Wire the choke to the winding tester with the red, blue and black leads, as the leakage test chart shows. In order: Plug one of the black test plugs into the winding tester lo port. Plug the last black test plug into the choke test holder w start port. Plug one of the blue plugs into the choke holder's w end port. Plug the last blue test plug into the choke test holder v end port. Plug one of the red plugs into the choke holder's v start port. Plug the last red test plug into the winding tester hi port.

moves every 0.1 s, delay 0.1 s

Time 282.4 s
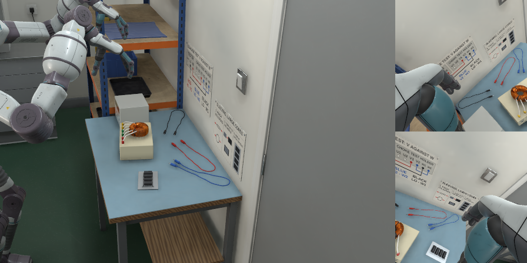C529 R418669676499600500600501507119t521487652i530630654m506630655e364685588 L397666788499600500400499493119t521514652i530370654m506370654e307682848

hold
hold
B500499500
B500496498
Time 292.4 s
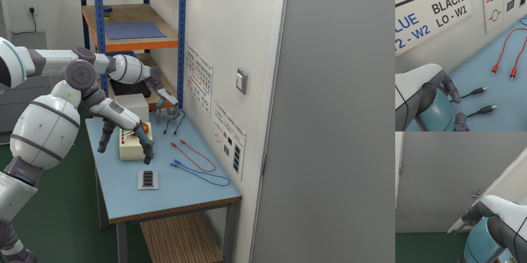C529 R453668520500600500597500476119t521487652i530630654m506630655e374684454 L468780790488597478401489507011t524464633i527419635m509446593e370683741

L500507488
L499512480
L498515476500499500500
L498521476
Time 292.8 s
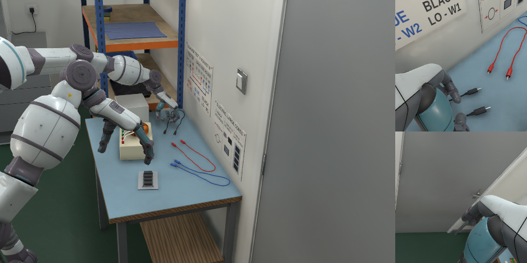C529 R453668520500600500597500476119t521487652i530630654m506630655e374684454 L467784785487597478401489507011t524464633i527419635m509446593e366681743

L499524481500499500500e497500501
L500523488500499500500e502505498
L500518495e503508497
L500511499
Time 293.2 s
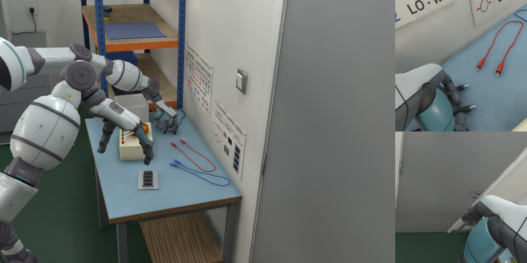C529 R453668520500600500597500476119t521487652i530630654m506630655e375685454 L466793778487597478401488505011t524464633i527419635m509446593e364681744

L500508500
L500505500i499500501
L499505500
hold
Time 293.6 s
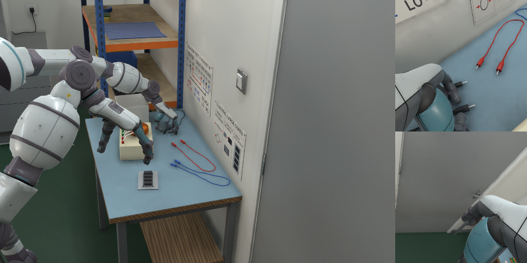C529 R453668520500600500597500476119t521486652i530630654m506630655e375684454 L467794778488597478401489505011t524464633i526420634m509446593e365684743

Li499499502
hold
Li499498502
Lt500497500i500502501
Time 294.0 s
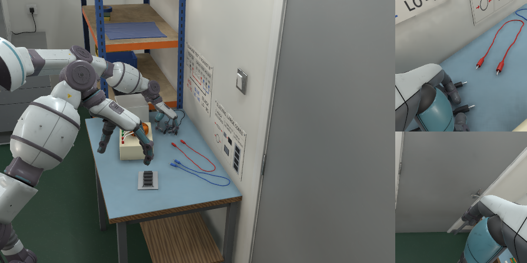C529 R453668520500600500597500476119t521487652i530630654m506630655e375685454 L467794778489597478401489505010t524464633i526421634m509446593e365684743

Lt500495500i500504501
hold
L499505500t500497500i501504501
Lt500498500i501504501
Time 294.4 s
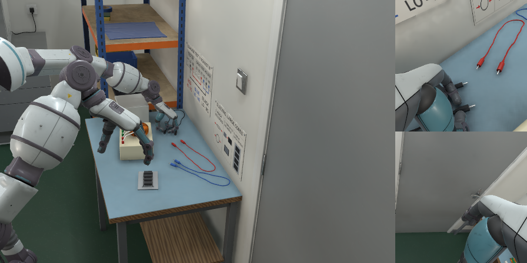C529 R453668520500600500597500476119t521487652i530630654m506630655e375685454 L467794778489597478401489505004t524460633i526424635m509446593e365684743

Li500504501
Lt500497500i500504501
Lt500502500i500504501
Li500504501
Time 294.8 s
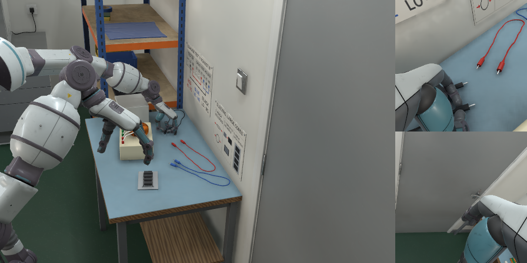C529 R453668520500600500597500476119t521487652i530630654m506630655e375684454 L467794778488597478401489505000t524458633i527428635m509446593e365684743

Lt500498499i500501500m500500499
Lt501490497i501505497m500500497
Lt501485494i502510494m500501496
Lt501486494i502511494m500500496
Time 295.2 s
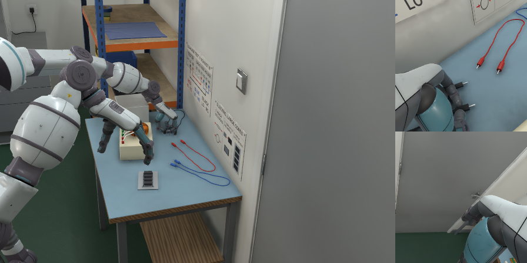C529 R453668520500600500597500476119t521487652i530630654m506630655e375684454 L467795778488597478401489505000t525457633i527430634m509446591e365684743

Lt501486494i502513494m500500496
Lm500500496
Lm500500496
Lm500500496
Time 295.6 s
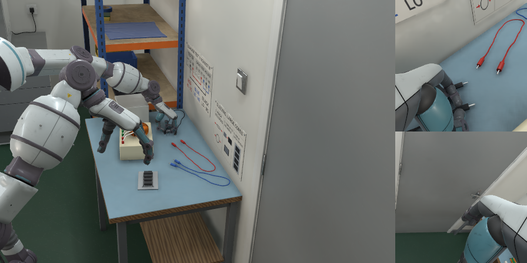C529 R453668520500600500597500476119t521487652i530630654m506630655e375684454 L467794778488597478401489505000t524456633i527430635m509446586e365684743

hold
Lm500500496
hold
hold
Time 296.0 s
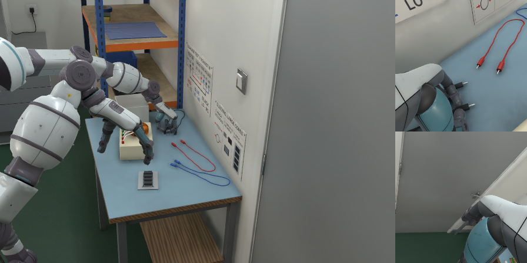C529 R453668520500600500597500476119t521487652i530630654m506630655e375684454 L467794778488597478401489505000t524456633i527430635m509446581e365684743

L499498499m500498498
L499492499
L500482499t502488494i503512493
L500472500t501492496i502508495m500500499
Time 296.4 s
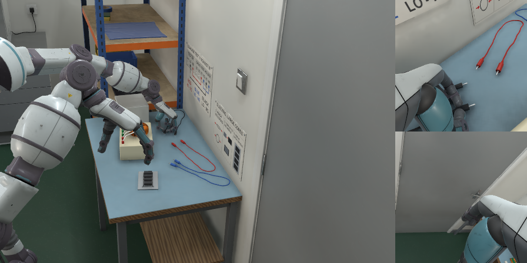C529 R453668520500600500597500476119t521487652i530630654m506630655e375685454 L467793778488597478401489505000t524456633i527430635m509444579e364682744

L499460500502496503500t501495498i501506497
L499452500503492506500t501494497i500506496
L500449500504487510500t501492496i501508495
L500453499504484513500t501491496i501509495m500500501
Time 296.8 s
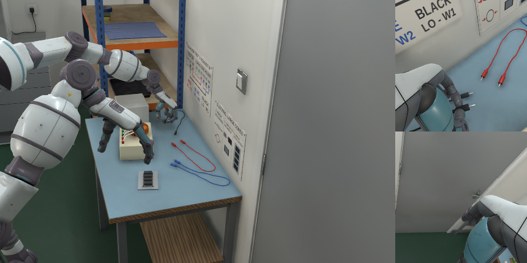C529 R453667520500600500597500476119t521487652i530630654m506630655e375684454 L466776778485597480401484497000t524456633i527430635m509444578e360669749

L497458501504481515500t501489495i502511494
L492461503504480515500t502488494i503512493
L482472506502480515500t502486493i503513492
L472484507501481515500
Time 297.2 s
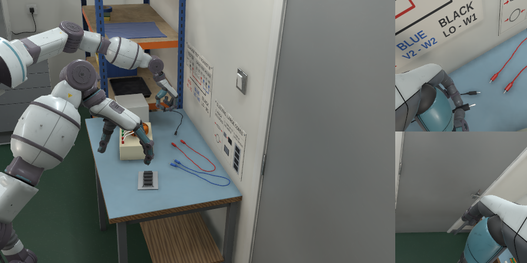C529 R453668520500600500597500476119t521487652i530630654m506630655e375684454 L464759778471594480411466470000t525456633i529431635m509444579e356657751

L461494505499479515500t502485493i501514492
L452497502498475515500
L446497498497472511500
L444497494497470506500e469457503
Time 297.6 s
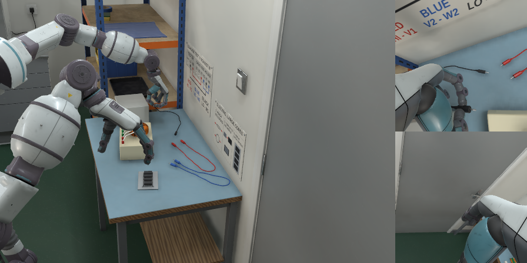C529 R453668520500600500597500476119t521487652i530630654m506630655e375684454 L447756780462587468433450445000t523455633i537434634m509444579e351650753

L443496491498468502500
L443496489499468500500
L443496489499468499500t506485492i493513492
L444497488499468499500
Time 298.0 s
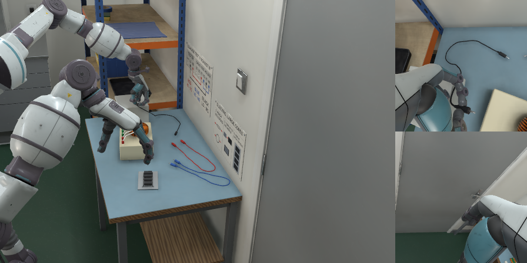C529 R453667520500600500597500476119t521487652i530630654m506630655e375684454 L425754777478585453463448423000t522455633i537434634m509444579e338630754

L445498489500468499500t508485492
L446498490501468498500
L449497492504470497500t507488495i498511494m500500499
L453497493507471497500t504492497i497507497
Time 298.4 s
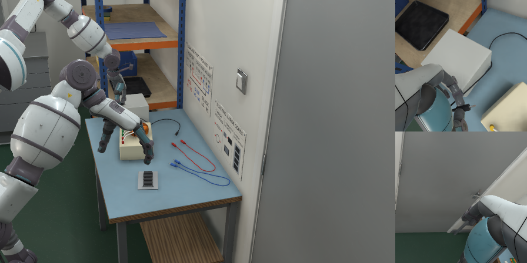C529 R453668520500600500597500476119t521487652i530630654m506630655e375684454 L404753773503586450499450414000t524455633i531431635m509444579e328611750

L460498497509475497500e509462482
L469499502510480497500t503492496i501507496e517471484
L476503511512485498500e519483489
L480508518513488498500e513496497
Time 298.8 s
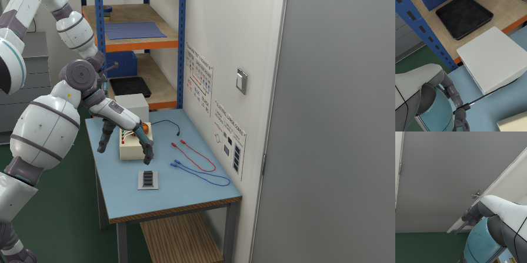C529 R453668520500600500597500476119t521487652i530630654m506630655e375684454 L389753774522591465525460412000t526456634i527431636m509444578e330596742

L481512524514489498500i502508495m500500501
L481516529516491497500t501490495i502510494
L481521534519494497500t501488494i502511493
L486525532518497497500t501486494i502513493
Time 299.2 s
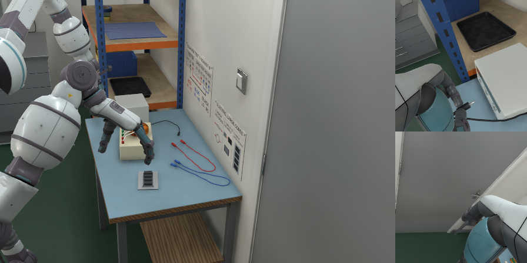C529 R453668520500600500597500476119t521487652i530630654m506630655e375684454 L382758786529595488536477409000t527456634i527431636m509444579e330598744

L495527523513498498500t502485493i503514492e485540517
L501529516509499499500t501484492i503515491e483542516
L504531513507499499500e483545515
L506535509i501516490e491546514
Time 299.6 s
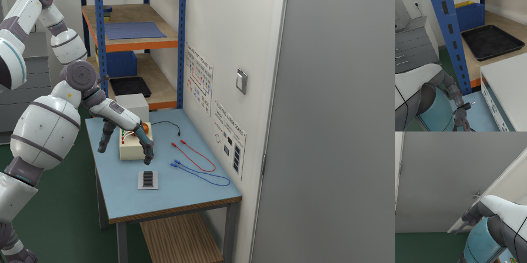C529 R453668520500600500597500476119t521487652i530630654m506630655e375685454 L381769795532595503537491407000t527455634i531431636m509444579e324613751

L508538507i499516489e501544511
L509532505e505535508
L507523503t503484492i501515490e506525505
L505509500501500500500e502511502
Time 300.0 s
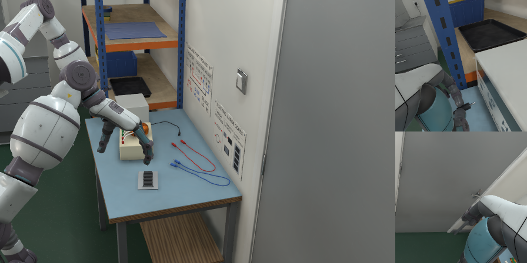C529 R453668521500600500597500476119t521487652i530630654m506630655e375685454 L383783798533594505537492407000t526455634i529431636m509444579e323629755

L501503499t502486493i501514491e501505501
Lt502490495i502510494m500500499
L500499500t501493496i502508495
hold
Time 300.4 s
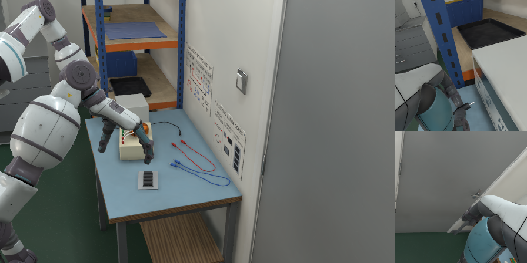C529 R453667520500600500597500476119t521486652i530630654m506630655e375684454 L384784798533594506537493407000t526455634i528430636m509444578e323632756

hold
hold
hold
hold
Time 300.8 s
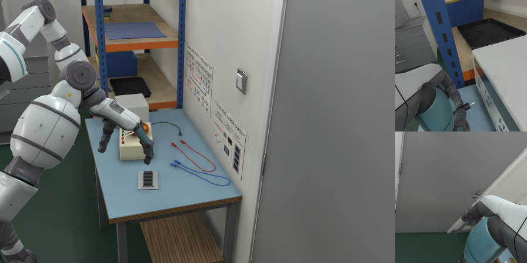C529 R453668520500600500597500476119t521487652i530630654m506630655e375684454 L384784798533594506537493407000t526456634i528431636m509444578e323632756

hold
hold
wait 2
L502500501500500503500
L504501501499501505500
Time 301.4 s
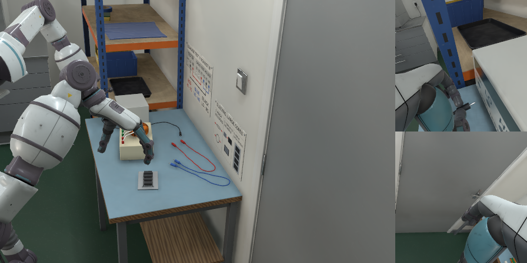C529 R453668520500600500597500476119t521487652i530630654m506630655e375684454 L384784798533594506537493407000t526456634i528431636m509444578e323632756

L507502501498501507500
L507502501497501507500
L507501501497501507500
L506501501497502507500
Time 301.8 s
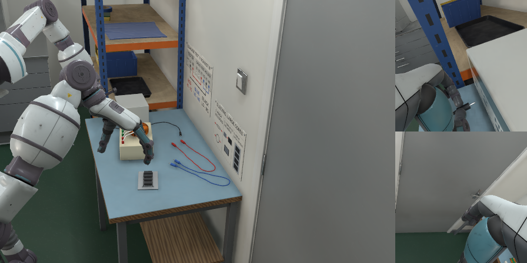C529 R453668520500600500597500476119t521487652i530630654m506630655e375684454 L386785798525597504537494407000t526456634i528431636m509444578e326633756

L507500501498502506500
L506500502
L505500502
L504501502
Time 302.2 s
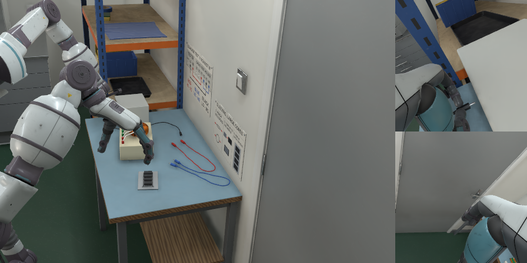C529 R453668520500600500597500476119t521487652i530630654m506630655e375684454 L388785798517598501535495407000t526456634i528431636m509444578e329634756

L504500501
L504500501
L503500501
L503500501t500493497m500500501
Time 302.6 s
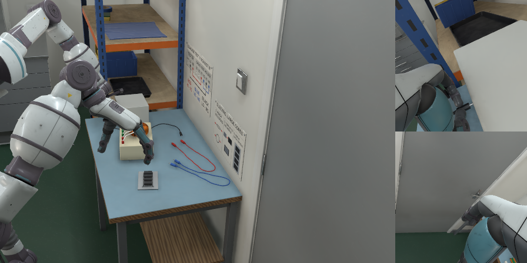C529 R453668520500600500597500476119t521487652i530630654m506630655e375684454 L390785799517598501535495406000t526456634i528431636m509444578e330635756

Lt500491496i501510494
L503499501t501490495i502511493
L503499501t502488495i503513493
L500500500t502486494i503514491
